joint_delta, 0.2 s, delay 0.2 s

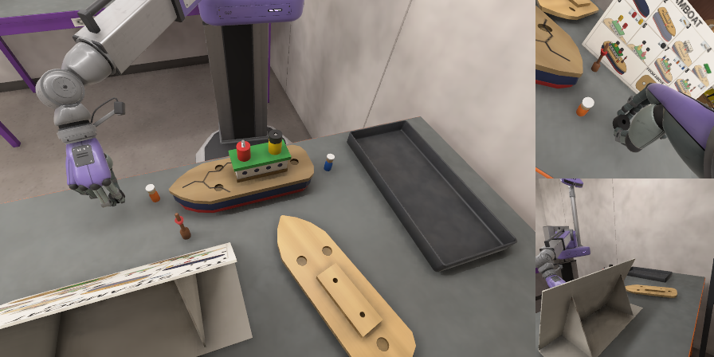R joints 36 79 194 32 -56 -59, 694 -349 60, 0 1 -100, 98 19 0, 20, tips 14 29 121, 24 64 123, 5 66 123, -8 29 64, -17 31 57. Torso joints 709. Base. Camera 1102 -80 574, -61 11 -79, 17 99 1

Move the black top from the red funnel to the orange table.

R510469517501538498485t503519493i498487496m500490496r500500499l500500501 B500500500
